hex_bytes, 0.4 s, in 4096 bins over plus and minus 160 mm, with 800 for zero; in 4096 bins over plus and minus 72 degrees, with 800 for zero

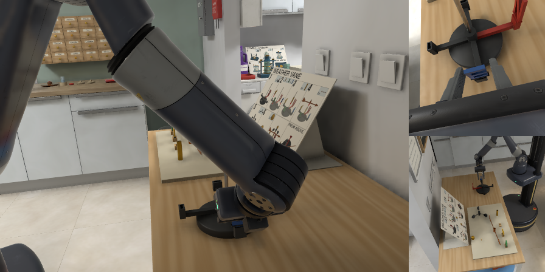R 49 326 533, -13 67 73, 98 0 17, 45. Base. Camera 399, -2 30 95, 100 5 0

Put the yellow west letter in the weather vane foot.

80B8007D0800800800986800800800
